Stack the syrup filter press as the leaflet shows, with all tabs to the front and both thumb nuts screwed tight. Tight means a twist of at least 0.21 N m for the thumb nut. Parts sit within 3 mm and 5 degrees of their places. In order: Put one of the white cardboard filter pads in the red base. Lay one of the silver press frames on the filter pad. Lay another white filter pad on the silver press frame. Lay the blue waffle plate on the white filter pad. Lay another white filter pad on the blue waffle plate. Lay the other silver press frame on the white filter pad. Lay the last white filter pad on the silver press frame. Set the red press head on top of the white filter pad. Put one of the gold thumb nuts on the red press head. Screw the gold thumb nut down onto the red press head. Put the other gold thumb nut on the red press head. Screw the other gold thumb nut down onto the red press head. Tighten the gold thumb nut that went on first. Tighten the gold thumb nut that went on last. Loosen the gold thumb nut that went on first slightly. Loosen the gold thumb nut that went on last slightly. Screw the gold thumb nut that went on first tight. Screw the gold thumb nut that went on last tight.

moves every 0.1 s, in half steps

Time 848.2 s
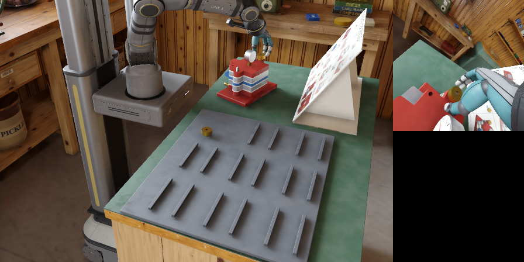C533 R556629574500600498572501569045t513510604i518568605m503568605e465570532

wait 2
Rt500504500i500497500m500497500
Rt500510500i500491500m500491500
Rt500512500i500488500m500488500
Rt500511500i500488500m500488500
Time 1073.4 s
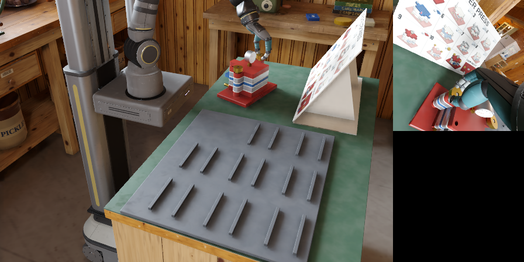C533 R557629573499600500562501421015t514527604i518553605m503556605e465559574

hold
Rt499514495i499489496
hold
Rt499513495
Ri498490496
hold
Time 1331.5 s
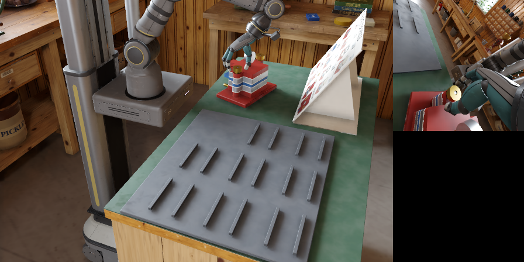C533 R533629546501600501401501488044t513511605i517568605m503568605e483566560

R501488498500472500500
R501482498500460500500
R501474498500448500500
R501470498500440500500
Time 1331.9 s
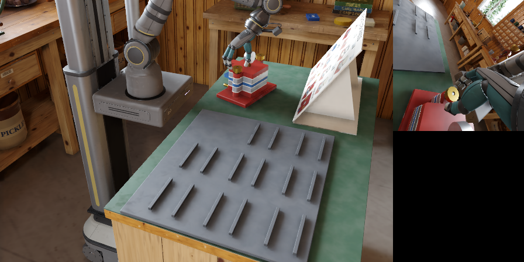C533 R534626546501600501406501467044t513511605i517568605m503568605e481565561

R501468498500434500500
R501466498500432500500
R501464498500432500500
R501464498500434500500
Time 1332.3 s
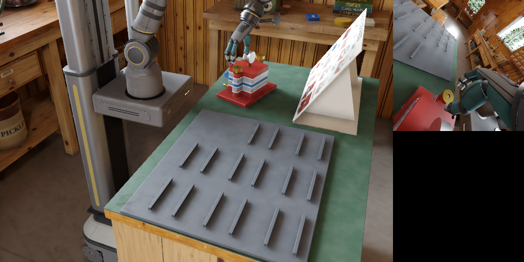C533 R534621546500600502423501437044t513511605i517568605m503568605e474561564

R501466498500434500500
R502468501500432500500
R504470502500432500500
R505472504500432500500
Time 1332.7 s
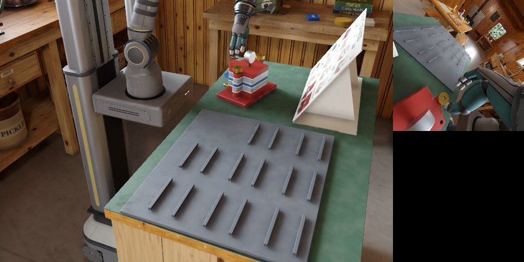C533 R534615546499600502453501411044t513511605i517568605m503568605e465559567

R506476507500432500500
R508482512500432500500
R511488516500434500500
R514494517500434500500
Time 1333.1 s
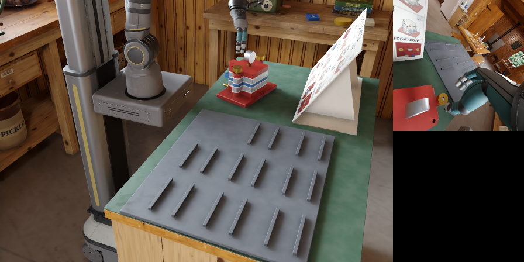C533 R536611549498600501497501400044t513511605i517568605m503568605e456557570

R516498518500434500500
R516498518501432498500
R517498521501432498500
R519500521501432498500
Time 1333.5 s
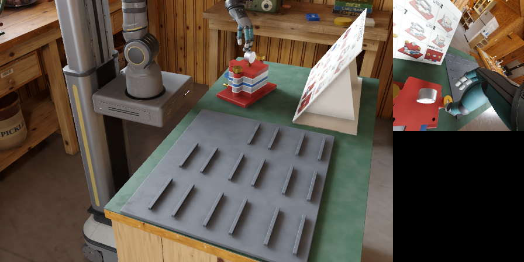C533 R539611552498600500532501405044t513511605i517568605m503568605e448558572

R520500524500432500500
R520502524500432500500
R521500527500432500500
R523500528501432498500
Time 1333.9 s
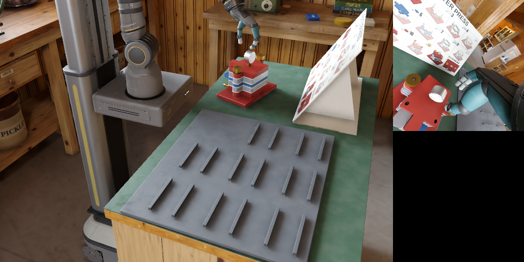C533 R542612556498600500567501426044t513511605i517568605m503568605e443558572

R526500526501434498500
R526500526500434500500
R526498526500432500500
R524496526500432500500
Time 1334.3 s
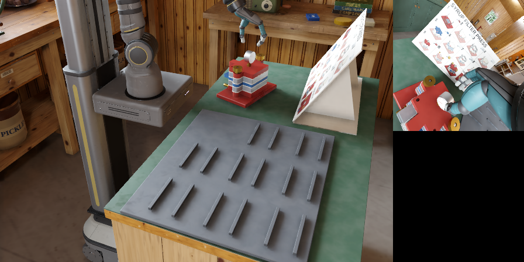C533 R546612562498600499591501457044t513511605i517568605m503568605e443558570

R524498526502432501500
R524500526502432501500
R524502524500432500500
R522502520501432498500
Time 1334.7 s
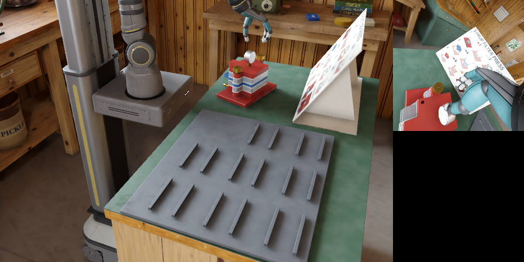C533 R550611567498600499600502502044t513511605i517568605m503568605e446558567

R520500520501432498500
R518500519501432498500
R516498518500432500500
R515500515500432500500
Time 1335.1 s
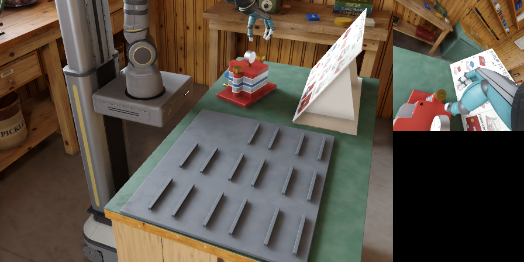C533 R553611571499600498591501541044t513511605i517568605m503568605e453557566

R512500512500430500500
R509502508500430500500
R507504505500432500500
R505508502502432501500
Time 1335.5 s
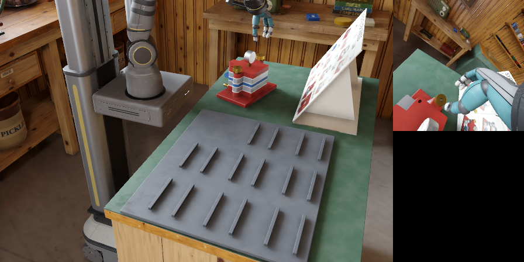C533 R555612573500600498567502574044t513511605i517568605m503568605e464558567

R502514501502432501500
R501518498502432501500
R500522496500432500500
R500526496500432500500
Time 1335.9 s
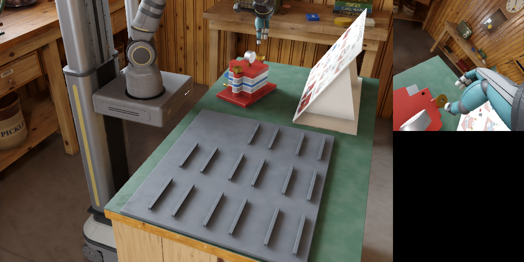C533 R555614573501600498533501594044t513511605i517568605m503568605e475561567

R502528496500432500500
R501528498500434500500
R500526500500434500500
R500522500502434501500
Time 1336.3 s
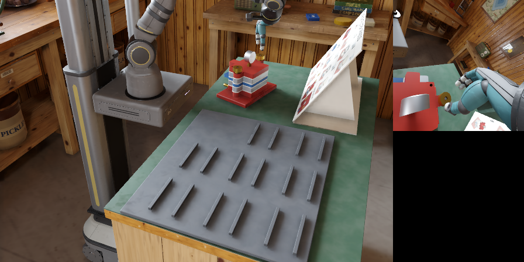C533 R555619573501600499498501600044t513511605i517568605m503568605e485566566

R498520499502440501500e549534504
R498518499500448500500
R499514497500460500500
R501510498500470500500
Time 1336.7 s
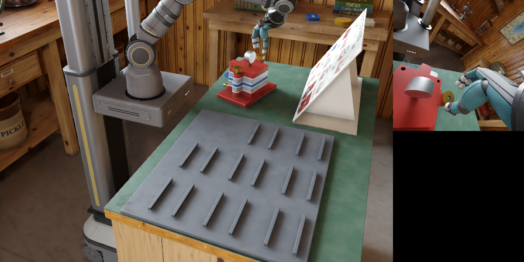C533 R555622573502600499461501592044t513511605i517568605m503568605e493572567

hold
hold
hold
hold
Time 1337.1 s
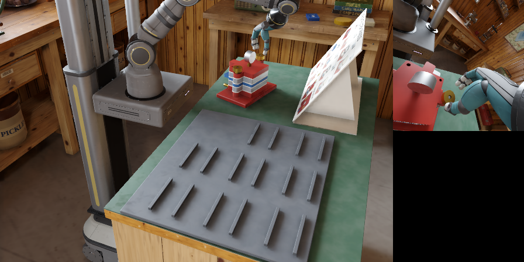C533 R555623573501600500455501589044t513511605i517568605m503568605e494573567

hold
hold
hold
hold
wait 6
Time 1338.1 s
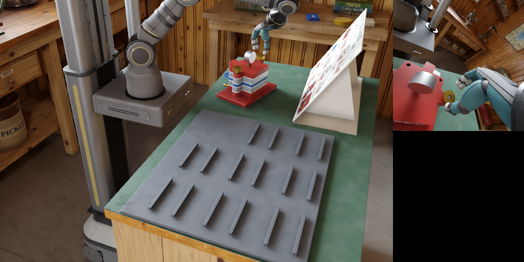C533 R555623573501600500455501589044t513511605i517568605m503568605e494573567

hold
hold
hold
hold
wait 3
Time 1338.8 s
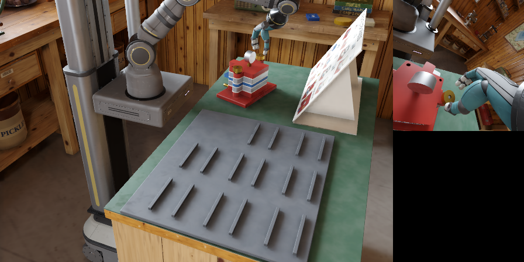C533 R555623573501600500455501589044t513511605i517568605m503568605e494573567

hold
hold
hold
hold
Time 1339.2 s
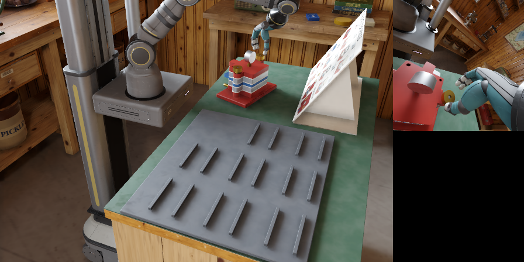C533 R555623573501600500455501589044t513511605i517568605m503568605e494573567

hold
hold
hold
hold
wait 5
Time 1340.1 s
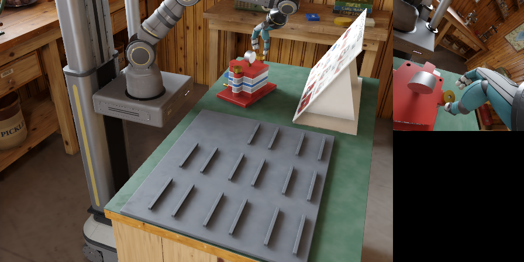C533 R555623573501600500455501589044t513511605i517568605m503568605e494573567

hold
hold
hold
hold
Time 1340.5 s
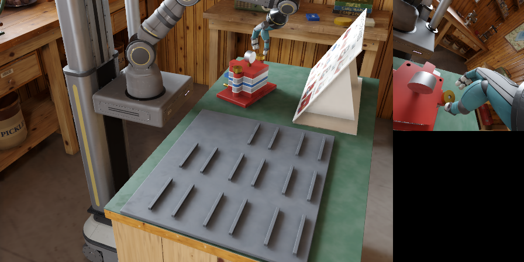C533 R555623573501600500455501589044t513511605i517568605m503568605e494573567

hold
hold
hold
hold
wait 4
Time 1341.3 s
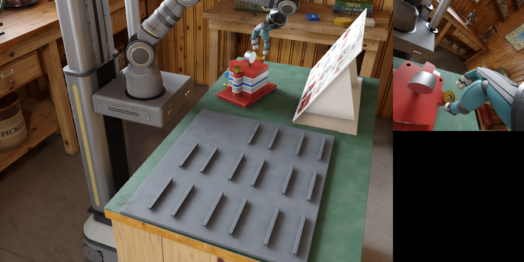C533 R555623573501600500455501589044t513511605i517568605m503568605e494573567

hold
hold
R499502497500506500500
R497504497500514500500
R498510495500526500500
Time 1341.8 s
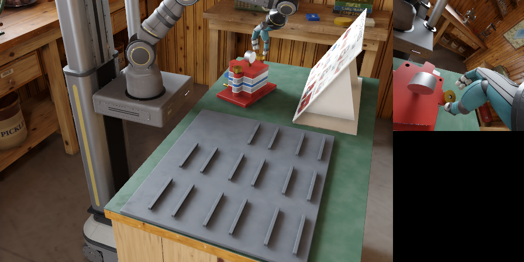C533 R555624572501600500459501591044t513511605i517568605m503568605e494572567

R501514494500534500500
R502520496500532500500
R502522496500524500500
R501522498500514500500
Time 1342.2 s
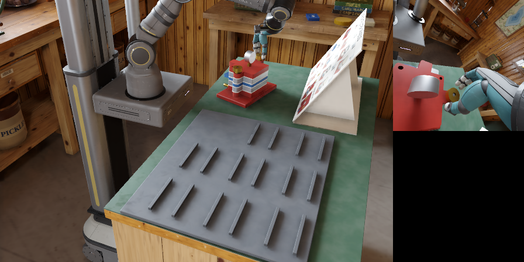C533 R555627572501600499474501597044t513511605i517568605m503568605e491570566

R501518498
hold
R500504500
hold
hold
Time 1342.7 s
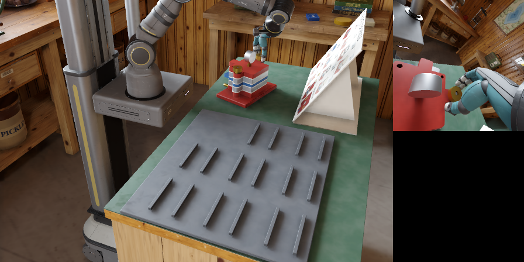C533 R555629572501600499477501597044t513511605i517568605m503568605e491570566

hold
hold
hold
hold
hold
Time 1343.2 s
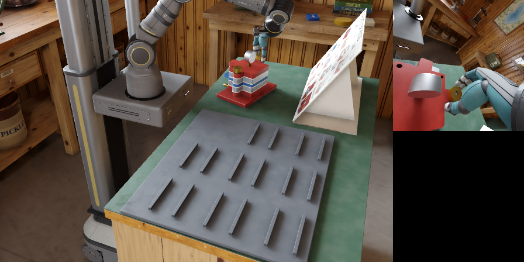C533 R555629572501600499477501597044t513511605i517568605m503568605e491570567

hold
hold
hold
hold
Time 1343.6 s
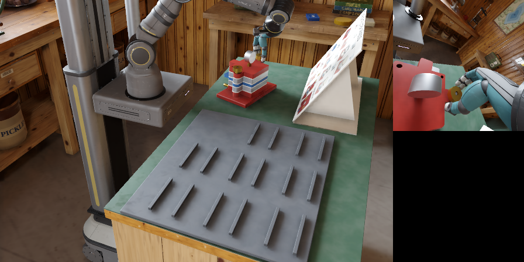C533 R555629572501600499477501597044t513511605i517568605m503568605e491570567

hold
hold
hold
hold
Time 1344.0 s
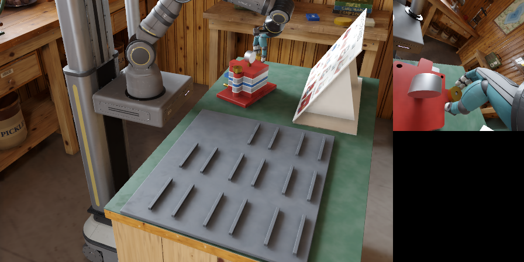C533 R555629572501600499477501597044t513511605i517568605m503568605e491570567

hold
hold
hold
hold
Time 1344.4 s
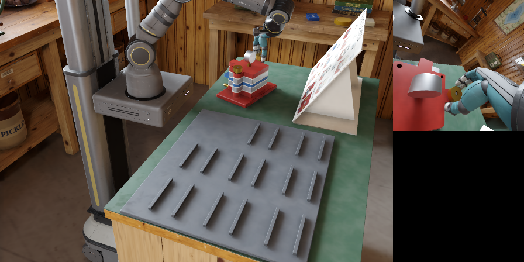C533 R555629572501600499477501597044t513511605i517568605m503568605e491570567

hold
hold
hold
hold
